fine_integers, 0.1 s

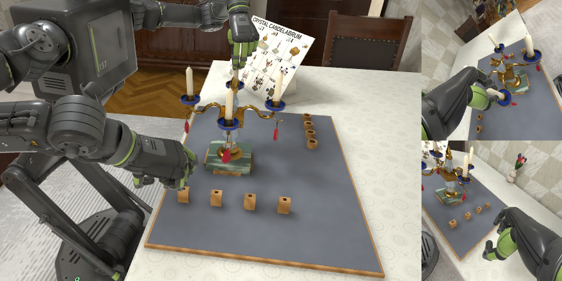R 410 -345 217, -8 26 -96, 83 56 9, 26, tips 16 18 106, 16 75 107, 6 43 74, -10 40 66, -22 39 60. L 421 145 277, -1 -2 -100, -49 87 -1, 9, tips 16 -33 124, 23 -58 125, 6 -57 125, -10 -43 56, -22 -42 51. Base. Camera 624 -777 616, -24 80 -54, 95 30 1
40952,-34481,21731,-13622,-25987,-2947,2598,1628,1833,10632,1627,7515,10736,629,4347,7390,-956,4019,6590,-2153,3908,5975,42133,14451,27696,7952,-30295,215,916,1609,-3341,12423,2339,-5803,12527,645,-5711,12513,-1009,-4338,5588,-2187,-4198,5100,0,0,0

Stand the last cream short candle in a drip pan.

40949,-34480,21731,-13625,-25998,-2944,2634,1632,1838,10629,1623,7518,10731,631,4342,7380,-956,4027,6550,-2143,3907,5979,42196,14456,27490,7952,-30288,210,0,1718,-4256,12098,2243,-5323,12364,624,-5267,12327,-1020,-4365,5563,-2150,-4197,5101,1,5,-4
